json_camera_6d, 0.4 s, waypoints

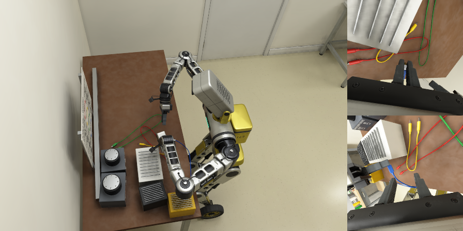R -61 39 1839, -7 96 28, -16 -29 94, 42. L -84 159 1803, -24 10 97, -33 -94 1, 7. Base. Camera 1704, 5 -58 -81
{"right": {"position": [-0.061, 0.039, 1.839], "rotation": [-0.985, -0.020, -0.171, -0.158, -0.288, 0.944], "gripper": 0.042}, "left": {"position": [-0.084, 0.159, 1.803], "rotation": [-0.911, 0.319, -0.261, -0.333, -0.943, 0.014], "gripper": 0.007}, "base": [0.000, 0.000, 0.000]}

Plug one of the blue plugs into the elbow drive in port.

{"right": {"position": [-0.070, 0.065, 1.820], "rotation": [-0.985, -0.043, -0.169, -0.157, -0.193, 0.968], "gripper": 0.034}, "left": {"position": [-0.099, 0.145, 1.810], "rotation": [-0.967, 0.188, -0.173, -0.170, -0.979, -0.113], "gripper": 0.000}, "base": [0.000, 0.000, 0.000]}
